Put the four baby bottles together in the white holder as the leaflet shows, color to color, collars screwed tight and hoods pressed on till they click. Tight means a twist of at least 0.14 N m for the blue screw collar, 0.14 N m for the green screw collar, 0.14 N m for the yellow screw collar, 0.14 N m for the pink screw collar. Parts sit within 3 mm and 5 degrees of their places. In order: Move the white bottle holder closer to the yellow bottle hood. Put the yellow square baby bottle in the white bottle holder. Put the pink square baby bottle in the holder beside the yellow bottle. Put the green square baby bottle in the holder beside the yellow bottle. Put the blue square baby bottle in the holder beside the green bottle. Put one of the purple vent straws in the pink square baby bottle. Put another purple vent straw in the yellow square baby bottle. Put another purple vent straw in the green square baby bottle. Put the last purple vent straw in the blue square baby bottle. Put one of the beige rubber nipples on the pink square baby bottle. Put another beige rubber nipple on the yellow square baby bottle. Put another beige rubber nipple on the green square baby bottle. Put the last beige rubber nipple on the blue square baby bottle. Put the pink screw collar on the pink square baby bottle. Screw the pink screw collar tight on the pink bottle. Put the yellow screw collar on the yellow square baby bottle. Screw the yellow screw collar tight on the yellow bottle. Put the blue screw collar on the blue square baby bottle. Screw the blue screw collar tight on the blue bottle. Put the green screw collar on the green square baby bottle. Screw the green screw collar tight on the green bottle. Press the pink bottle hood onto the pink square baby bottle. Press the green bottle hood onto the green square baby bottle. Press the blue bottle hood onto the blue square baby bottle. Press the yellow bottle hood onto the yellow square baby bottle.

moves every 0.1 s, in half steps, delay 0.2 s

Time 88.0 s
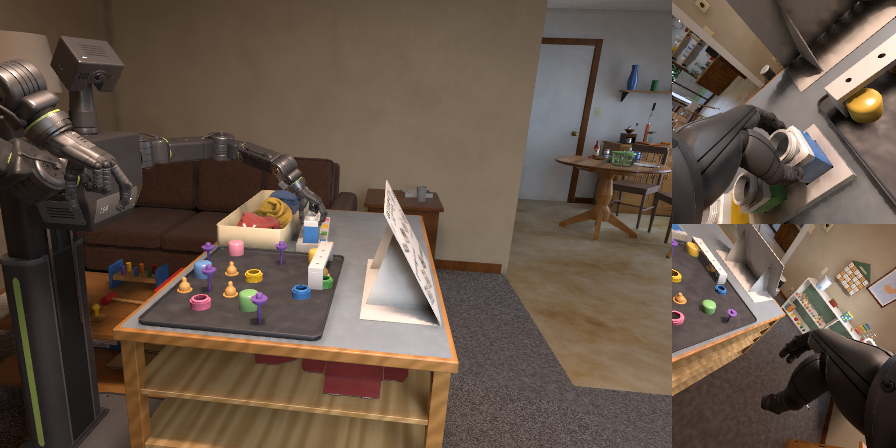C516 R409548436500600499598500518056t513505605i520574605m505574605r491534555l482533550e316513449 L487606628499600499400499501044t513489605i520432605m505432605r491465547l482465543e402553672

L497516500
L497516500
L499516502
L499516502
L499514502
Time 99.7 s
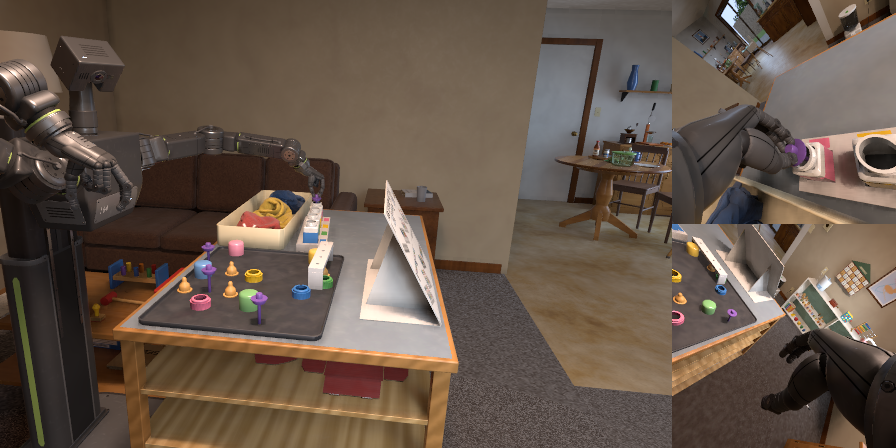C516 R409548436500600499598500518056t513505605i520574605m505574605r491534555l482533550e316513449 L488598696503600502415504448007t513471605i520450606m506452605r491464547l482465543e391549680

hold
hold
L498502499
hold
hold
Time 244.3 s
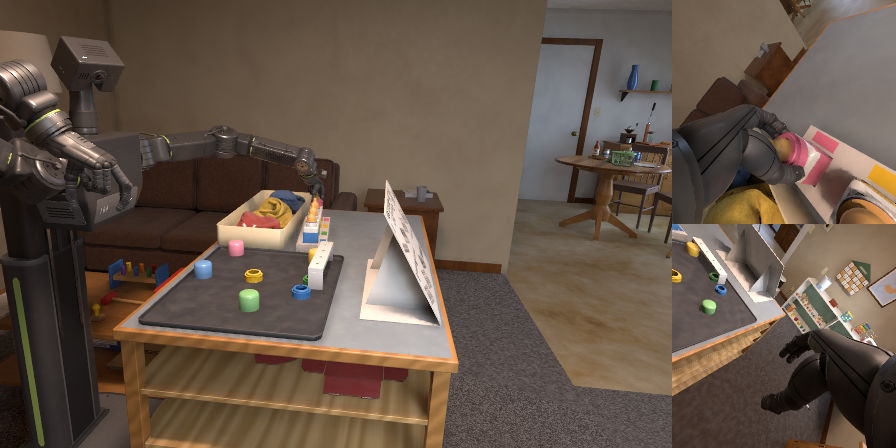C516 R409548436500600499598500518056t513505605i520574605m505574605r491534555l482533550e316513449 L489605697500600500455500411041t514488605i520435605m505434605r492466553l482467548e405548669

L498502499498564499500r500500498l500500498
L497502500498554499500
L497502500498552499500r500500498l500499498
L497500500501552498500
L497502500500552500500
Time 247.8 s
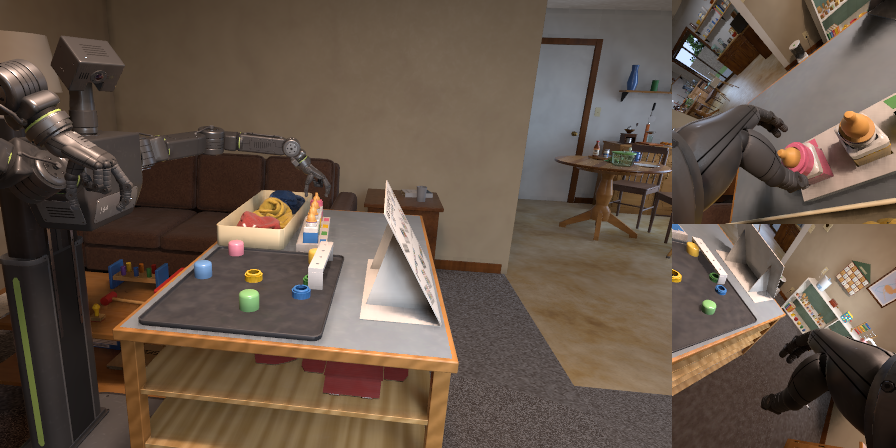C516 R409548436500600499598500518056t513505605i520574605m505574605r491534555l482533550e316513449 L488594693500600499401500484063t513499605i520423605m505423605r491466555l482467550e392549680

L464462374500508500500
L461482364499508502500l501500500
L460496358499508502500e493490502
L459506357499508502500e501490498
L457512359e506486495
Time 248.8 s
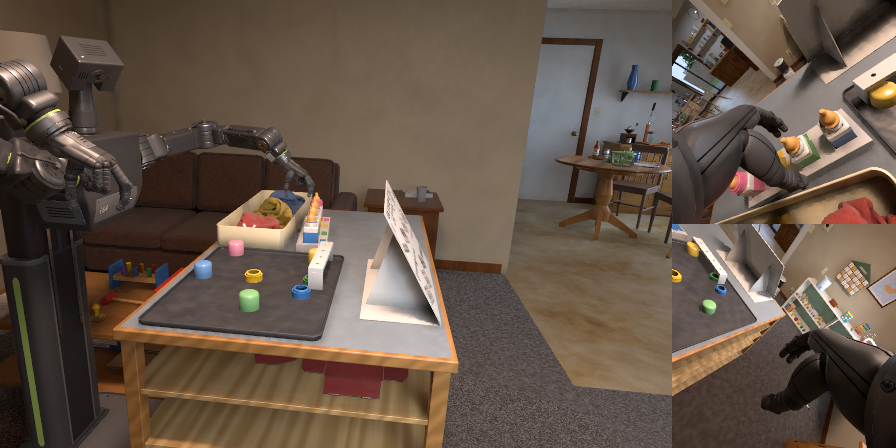C516 R409548436500600499598500518056t513505605i520574605m505574605r491534555l482533550e316513449 L473586641500600500400500493063t513499605i520423605m505423605r491466555l482467550e387544682

L461518361499508502500e557472456
L461518361497508500500
L461518361
L459516360500506500500
L459516360500508500500e573468415
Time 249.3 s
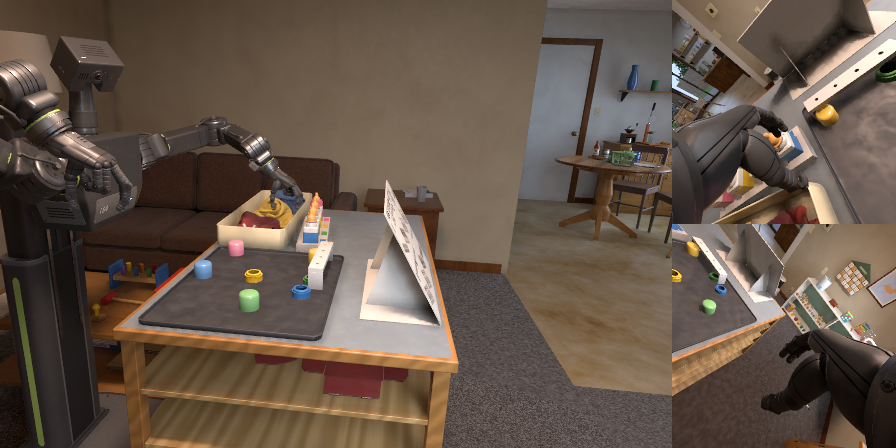C516 R409548436500600499598500518056t513505605i520574605m505574605r491534555l482533550e316513449 L465589609500600500400500498063t513499605i520423605m505423605r491466555l482467550e400539672

L459518363e569456404
L460520365497508500500e561442388
L460528368497508500500e556452384
L462538372500508500500e554474380
L465558382500506500500e552504386
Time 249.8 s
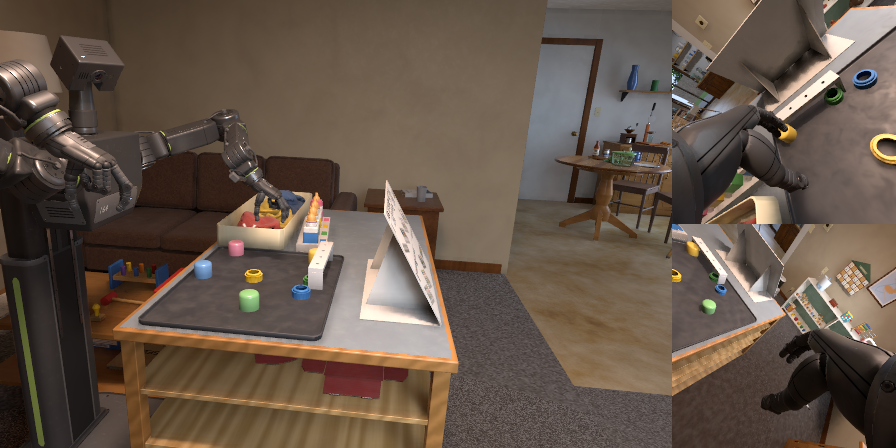C516 R409548436500600499598500518056t513505605i520574605m505574605r491534555l482533550e316513449 L457593580500600500400500503063t513499605i520423605m505423605r491466555l482467550e414530652

L469576396500506500500e545510386
L476584423e534516407
L481584453e524524433
L487570477e516528459
L493552492
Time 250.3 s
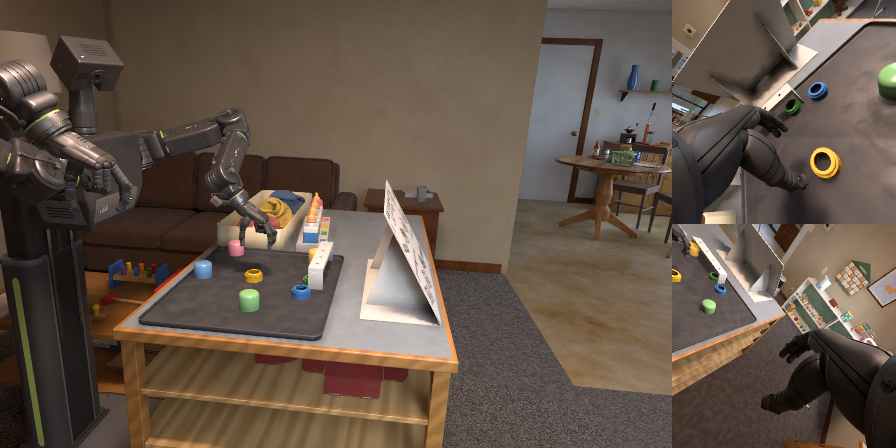C516 R409548436500600499598500518056t513505605i520574605m505574605r491534555l482533550e316513449 L452607559499600501400499506063t513499605i520423605m505423605r491466555l482467550e423532630

L497532498
L499518502
hold
hold
hold
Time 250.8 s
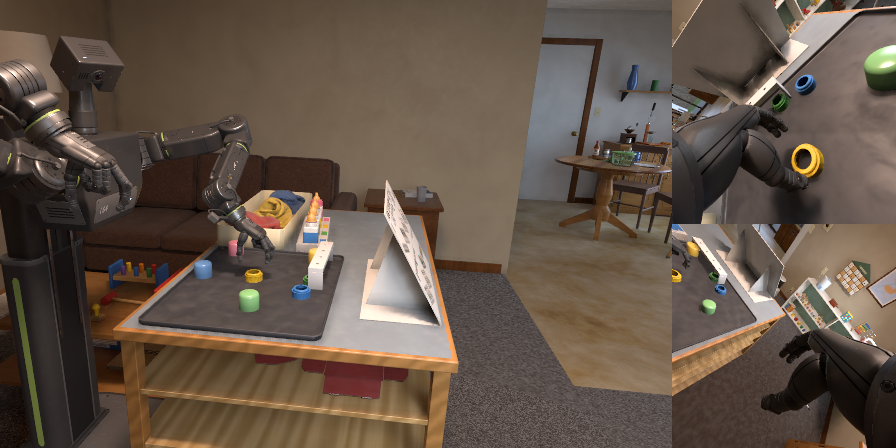C516 R409548436500600499598500518056t513505605i520574605m505574605r491534555l482533550e316513449 L451614558500600500400500507063t513499605i520423605m505423605r491466555l482467550e425536627

L498502503
hold
hold
L499502504
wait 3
L498518503
L498534503497498500500
L498550503
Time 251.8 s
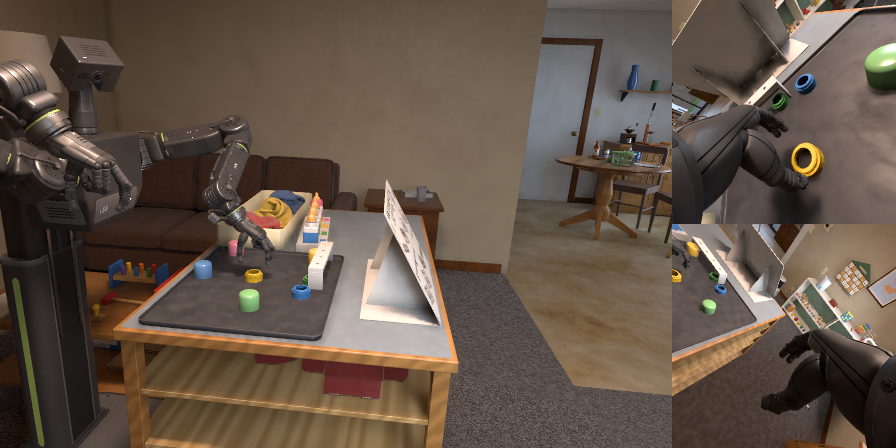C516 R409548436500600499598500518056t513505605i520574605m505574605r491534555l482533550e316513449 L451615558500600500400500507063t513499605i520423605m505423605r491466555l482467550e425536628

L499554502
L499548502e506524489
L497536500t500498500i500503500m500503500
L497522500t500492500i500508500m500509500
Lt500489500i500512500m500512500
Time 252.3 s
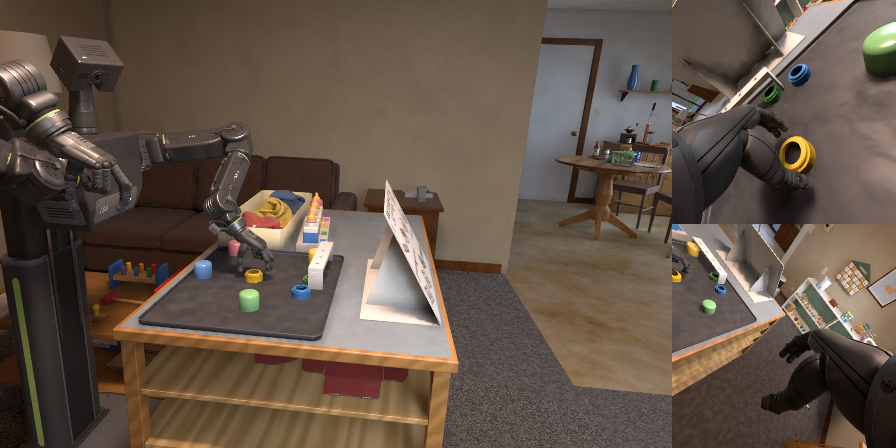C516 R409548436500600499598500518056t513505605i520574605m505574605r491534555l482533550e316513449 L451623558499600499400499506063t513499605i520423605m505423605r491466555l482467550e426543627

Lt500489500i500512500m500512500
Lt500490500i500505500m500505500
Lt500497500i500501500m500501500
Lt501486498i499505499m500505498r500500499l500500498
L500504503t501477495i499511498m499510497r500500497
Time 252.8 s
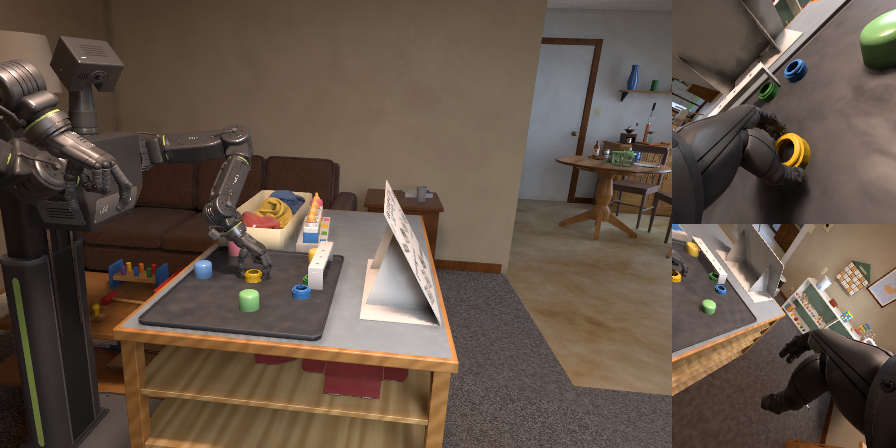C516 R409548436500600499598500518056t513505605i520574605m505574605r491534555l482533550e316513449 L451626558499600499400499506044t513490605i520434606m505434606r491466555l482467550e427544626

Lt501475495i499513498m499512497l501500498
L499492504t502474494i498515498m500514497r500500498l501500498
L499474504i498515497r500500498l501500498
L502450517r500500498l500500498
L509430537500496500500r500500498l500500498e482446539
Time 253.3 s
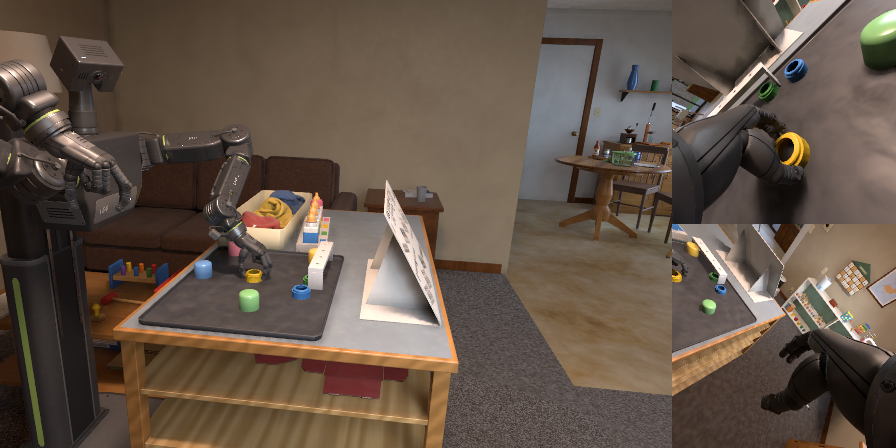C516 R409548436500600499598500518056t513505605i520574605m505574605r491534555l482533550e316513449 L451626558499600499400499506041t513488605i520434605m505434605r491466552l483467548e426544626

L518420565500490500500
L529422590500482500500t502473493r500499498l500500498
L534434610500476500500
L539446623500474500500e454468593
L540454629500474500500r500499498l500499499e448474594
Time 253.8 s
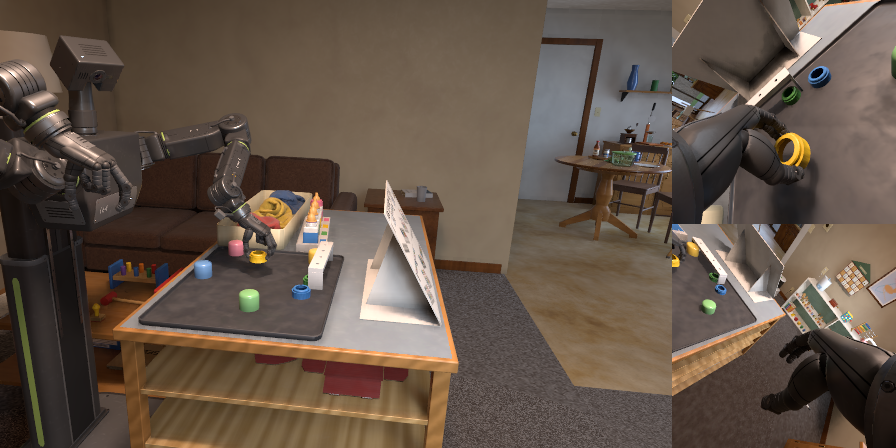C516 R409548436500600500598500518056t513505605i520574605m505574605r491534555l482533550e316513449 L454612567500600499400500501041t513489605i520435605m505435605r492466550l482467545e423535636

L541456630500474500500e446480587
L541458630503474500500e446488580
L544458630503474500500e446496577
L543460631502474501500e446498570
L543460634500474500500e446500564
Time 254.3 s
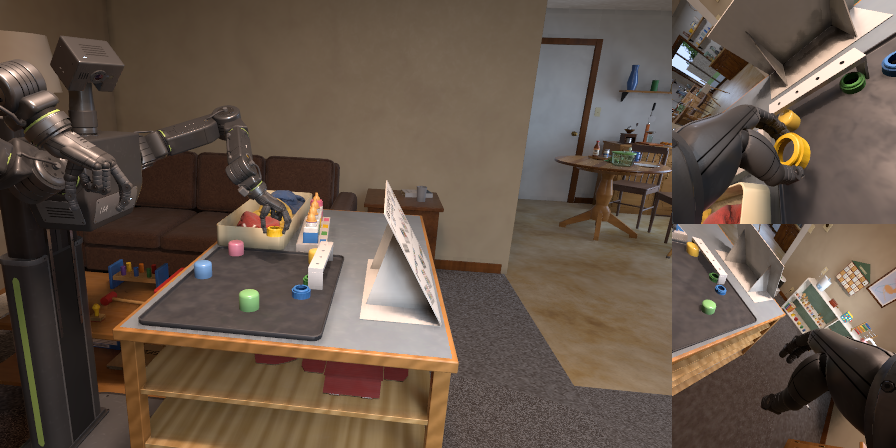C516 R409548436500600500598500518056t513505605i520574605m505574605r491534555l482533550e316513449 L462602593500600498402500483041t513489604i520435605m505435605r492465547l482466543e412530655

L540460635500474500500e446500557
L540458635501474498500
L540458632501476498500
L540460629503476500500
L540460629503474500500e470504525
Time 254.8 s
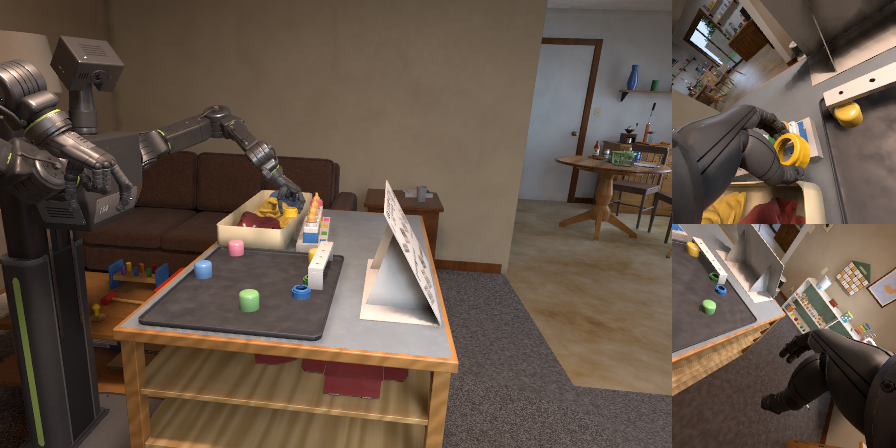C516 R409548436500600499598500518056t513505605i520574605m505574605r491534555l482533550e316513449 L472592623500600498407499463041t513489604i520435605m505435605r492465547l482466543e399531671

L540460629501474498500e479500517
L541462630501474498500e483498512
L541466630501474498500e494500505
L540478629501472498500e503502500
L540496625501472498500e510514497
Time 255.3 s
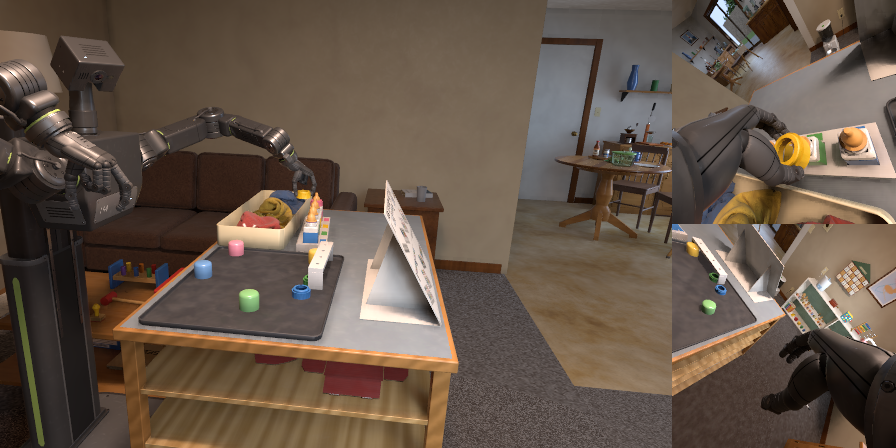C516 R409548436500600499598500518056t513505605i520574605m505574605r491534555l482533550e316513449 L480584647500600499414499449041t513489604i520435605m505435605r492465547l482466543e394532675

L534520607503476500500e516524495
L525546580e517534498
L513556548e512534501
L506550522501498498500e505530504
L501534508
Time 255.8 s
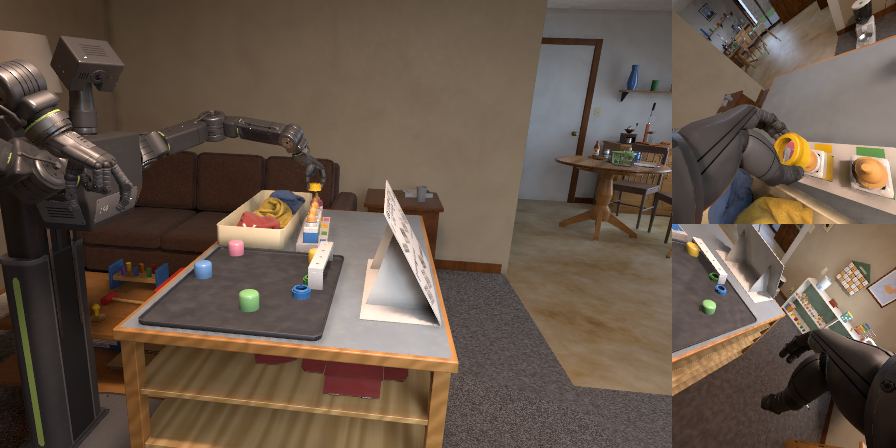C516 R409548436500600499598500518056t513505605i520574605m505574605r491534555l482533550e316513449 L488584671500600499424499435041t513489604i520435605m505435605r492465547l482466543e396536675

L499520502
hold
L498506499
hold
hold
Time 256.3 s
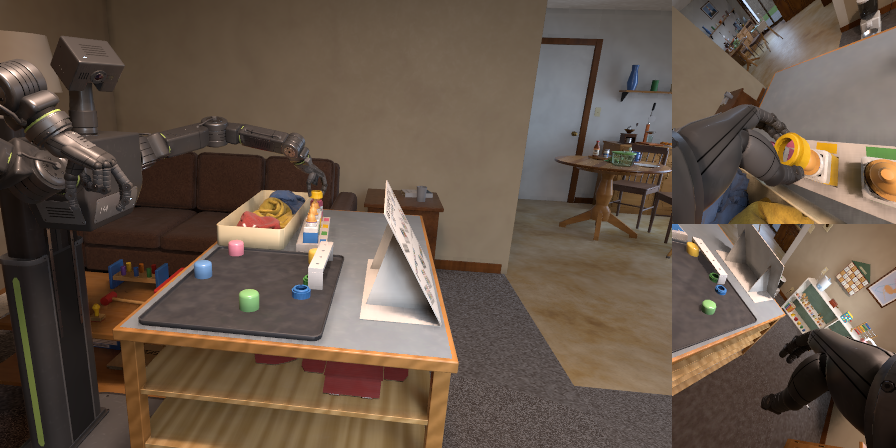C516 R409548436500600499598500518056t513505605i520574605m505574605r491534555l482533550e316513449 L489591674500600499425500434041t513489604i520435605m505435605r492465547l482466543e397540675

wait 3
L498500499
hold
Lt501473494m500513496r500499500l500499500
L498500499
hold
hold
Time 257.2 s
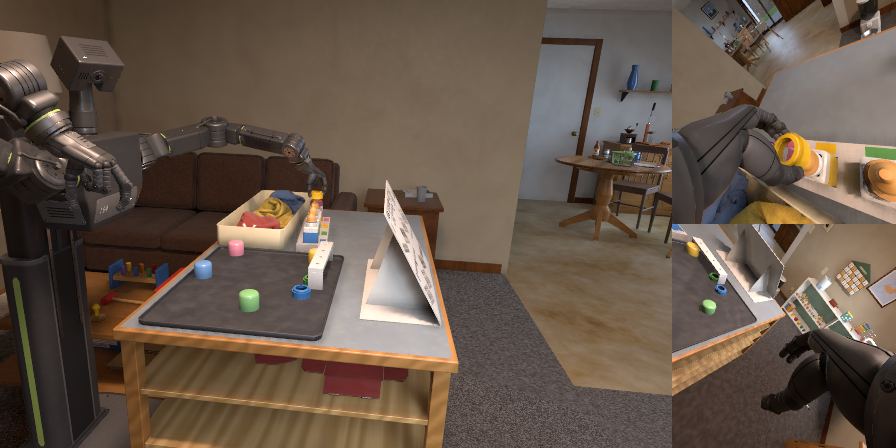C516 R409548436500600499598500518056t513505605i520574605m505574605r491534555l482533550e316513449 L489591674500600499425500434041t513489604i520435605m505435605r492464547l482466543e397540675

L498516496510500507500
L499532492519500517500
L500542490527500524500
L503542490527500524500
L502536494521500516500
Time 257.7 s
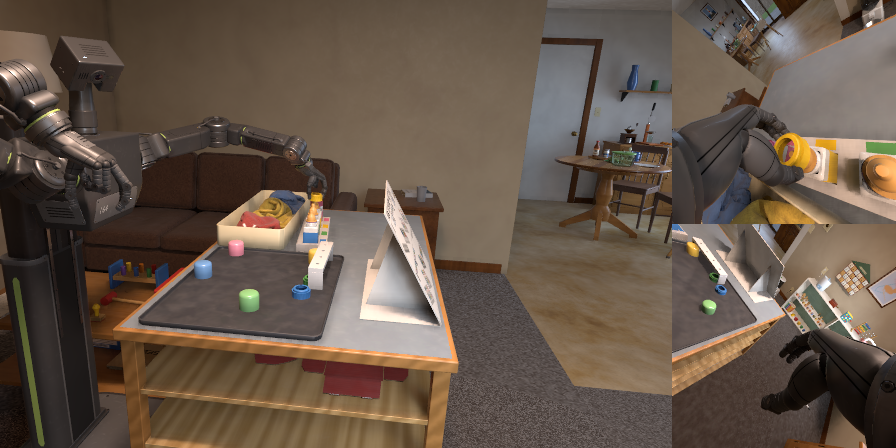C516 R409548436500600499598500518056t513505605i520574605m505574605r491534555l482533550e316513449 L489594673495600505425500434041t512489604i520435605m505435605r492464547l482465543e399540674

L500528497511500509500
L497518500
L495514504
L494508505497500498500
L492508507492500494500
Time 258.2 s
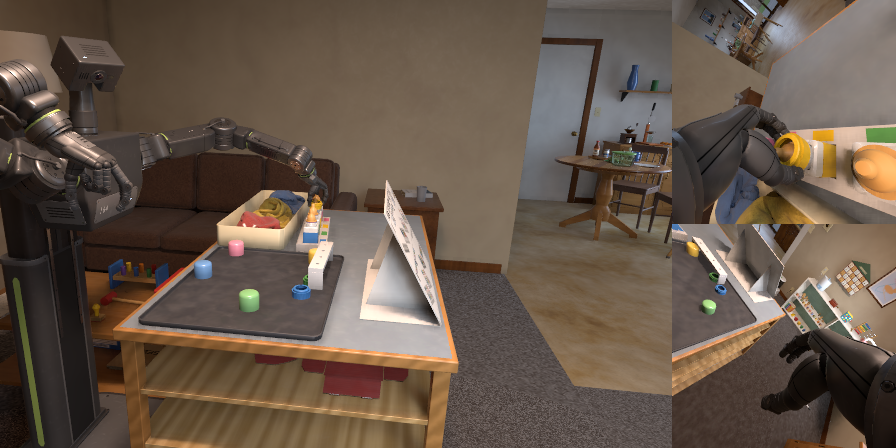C516 R409548436500600499598500518056t513505605i520574605m505574605r491534555l482533550e316513449 L489600673485598516425500434041t512489604i520435605m505435605r492464547l482465543e405541668

L491508508482500484500
L491510508474500478500
L492510507476500479500
L494510505481500485500
Le487514513
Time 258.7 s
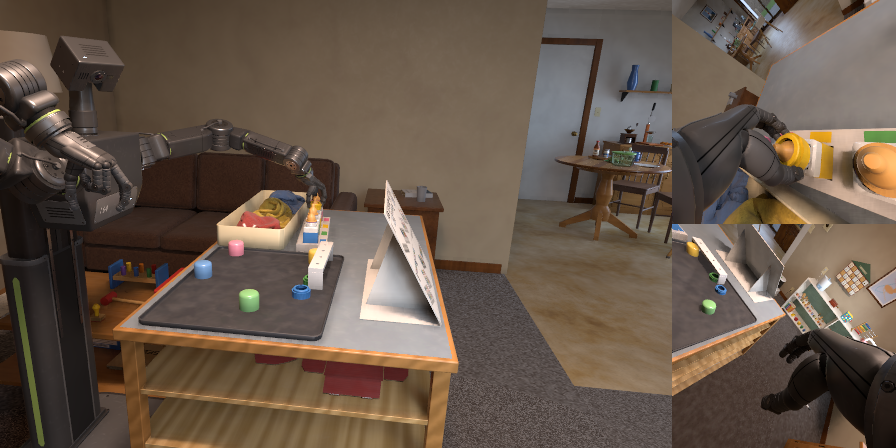C516 R409548436500600499598500518056t513505605i520574605m505574605r491534555l482533550e316513449 L488602673496600505425500434041t512489604i520435605m505435605r492464547l482465543e399543674

Lt503473494
hold
hold
hold
L499496502501500506500
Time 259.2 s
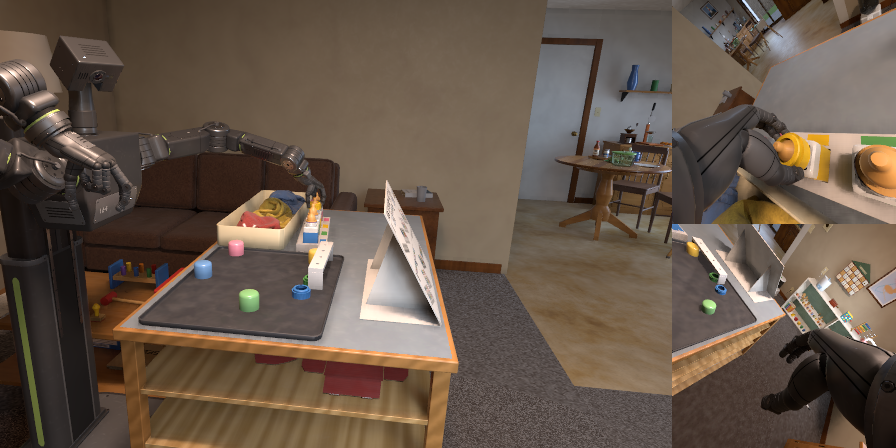C516 R409548436500600499598500518056t513505605i520574605m505574605r491534555l482533550e316513449 L488602674499600501425500434041t513489604i520436605m505436605r492464547l482465543e397545675

L500484503501500508500
L502466501501500508500
L500454503
L498454503
L498464503
L498478503
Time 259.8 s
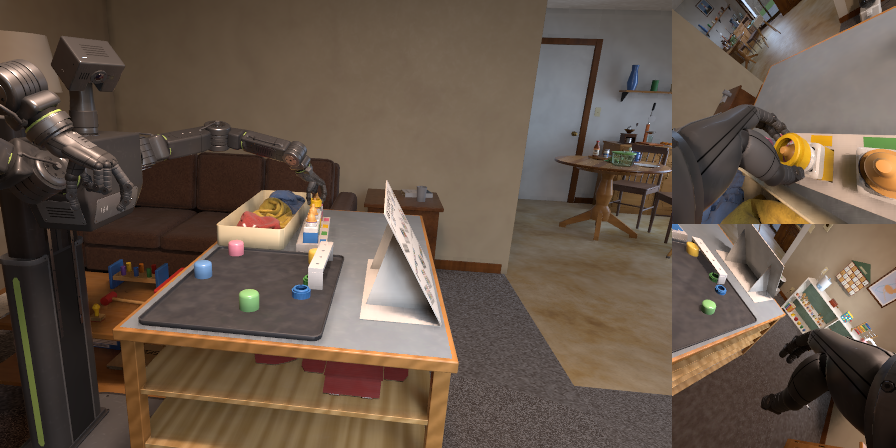C516 R410548436500600499598500518056t513505605i520574605m505574605r491534555l482533550e316513449 L488598674495600501425497434041t513489604i520436605m505436605r492464547l482465543e398543674

hold
hold
hold
hold
L501510496506500502500
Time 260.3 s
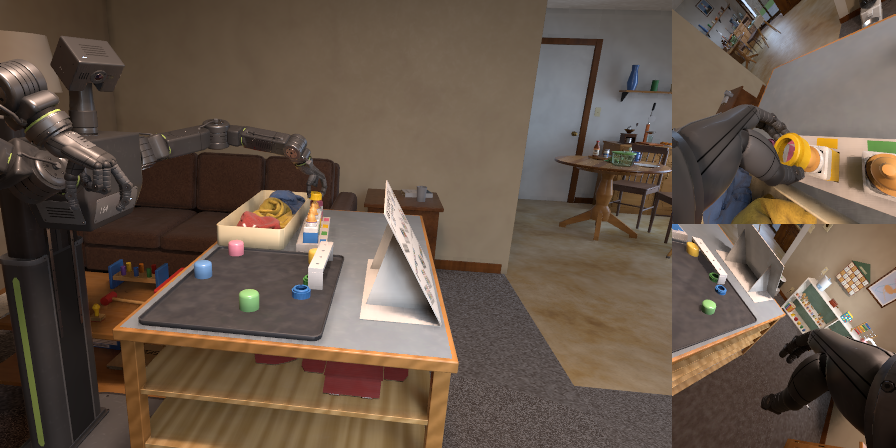C516 R409548436500600499598500518056t513505605i520574605m505574605r491534555l482533550e316513449 L488593674495600501425497434041t513489604i520436605m505436605r492464547l482465543e398542675

L503522490511500506500
L504532488519500512500
L505538491522500517500
L501536496519500515500
L500528497
L497520500
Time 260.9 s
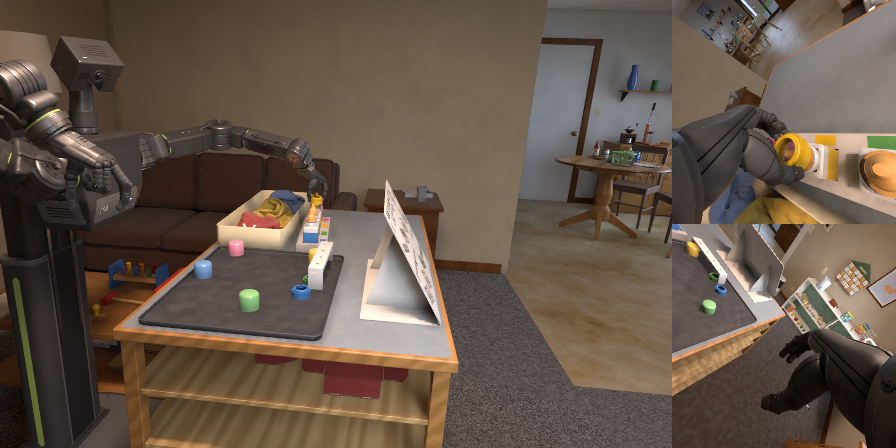C516 R409548436500600499598500518056t513505605i520574605m505574605r491534555l482533550e316513449 L489597673489599510425498434041t513489604i520435605m505436605r492464547l482465543e402542671

L496514502
L495510504497500498500
L492508507492500494500
L491508508481500485500
L491508508474500478500e460504535
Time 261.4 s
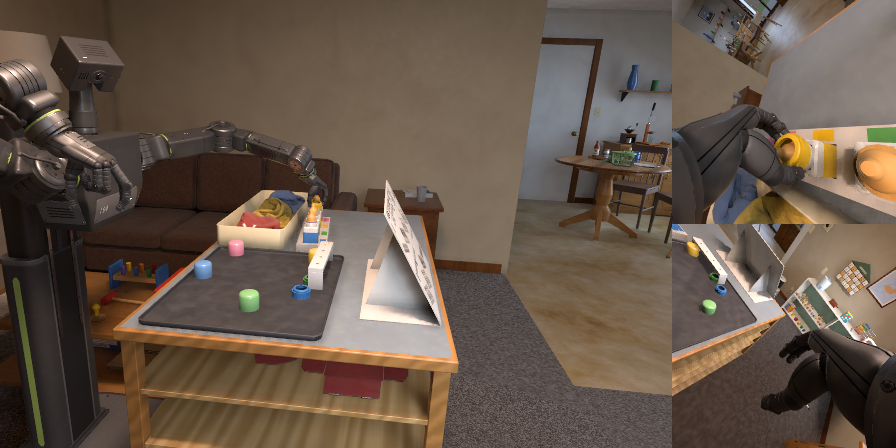C516 R409548436500600499598500518056t513505605i520574605m505574605r491534555l482533550e316513449 L489601673486598514425499434041t513489604i520435605m505436605r492464547l482465543e404544670

L492508507476500479500
L494506505482500484500
hold
hold
hold
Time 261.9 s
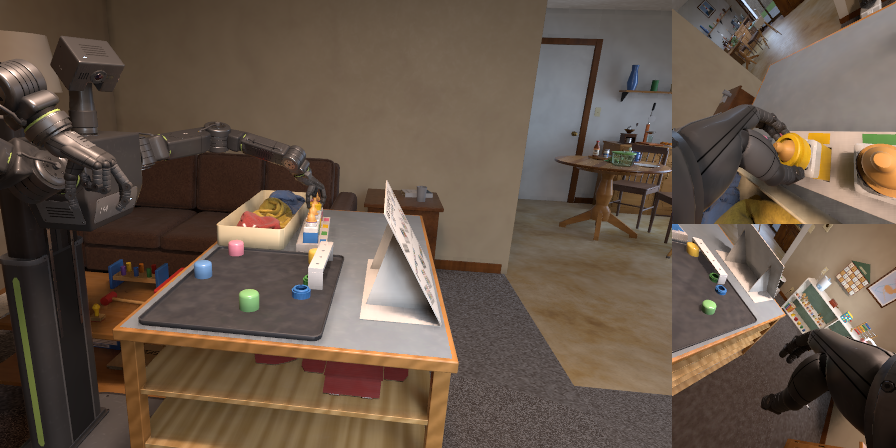C516 R409548436500600499598500518056t513505605i520574605m505574605r491534555l482533550e316513449 L488602674498600500425499434041t513489604i520435605m505436605r492464547l482465543e397545676

hold
hold
L499504502498514499500
L499508502497530498500
L500510500497562498500
L500508500498588499500
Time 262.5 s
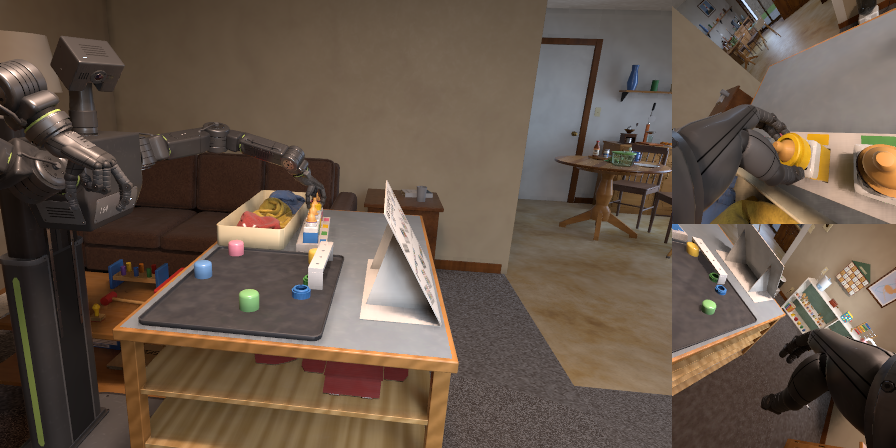C516 R409548436500600499598500518056t513505605i520574605m505574605r491534555l482533550e316513449 L488602674499600499424499435041t513489604i520435605m505436605r492464547l482465543e397545676

L500504500498608499500
L500504500498614499500
L500504500498618499500
L500504500500618497500
L500504500498620499500
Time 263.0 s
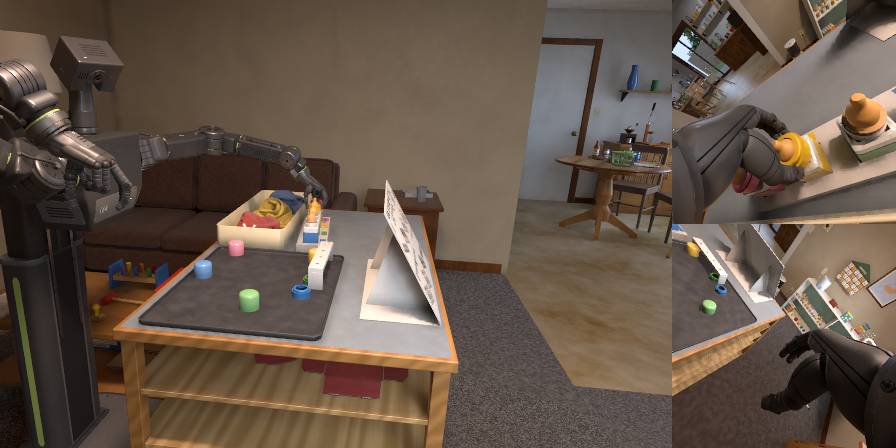C516 R409548436500600499598500518056t513505605i520574605m505574605r491534555l482533550e316513449 L488603674498600498401497489041t513489604i520435605m505436605r492464547l482465543e392549680

L498504499497614498500t500479496i499510499m500509498
L498504496497582498500t500493500i500503500m500503500
L498504496497538498500t499500500i500499500m500499500e534504473
L498504499500476500500t500501500i500499500m500499500
L497504500502424501500t500501500i500498500m500498500
